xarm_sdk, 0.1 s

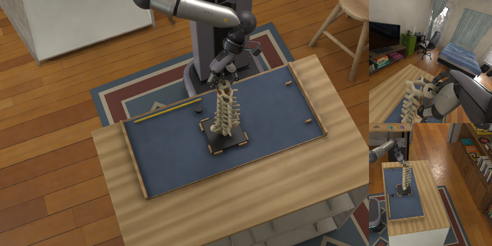R 481 -209 1147, 50 -2 -87, 0 -100 2, 20, tips 13 18 90, 14 62 92, 5 38 53, -8 37 47. Base. Camera 1182 -480 2475, -43 8 -90, 33 94 -7
arm.set_servo_cartesian([481.3, -209.5, 1146.9, 178.9, -30.0, 0.4])
arm.set_gripper_position(207)
arm.move_thumb(13.2, 17.6, 90.3)
arm.move_index(13.9, 62.0, 92.0)
arm.move_middle(5.4, 37.6, 52.6)
arm.move_ring(-8.3, 36.9, 46.9)
base.move(0.0, 0.0, 0.0)

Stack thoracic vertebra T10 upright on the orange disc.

arm.set_servo_cartesian([480.0, -209.1, 1135.7, 179.0, -30.1, 0.4])
arm.set_gripper_position(50)
arm.move_thumb(14.2, 29.4, 86.3)
arm.move_index(15.0, 51.3, 88.4)
arm.move_middle(5.3, 37.6, 52.7)
arm.move_ring(-8.2, 36.4, 46.3)
base.move(0.1, -0.1, 0.0)
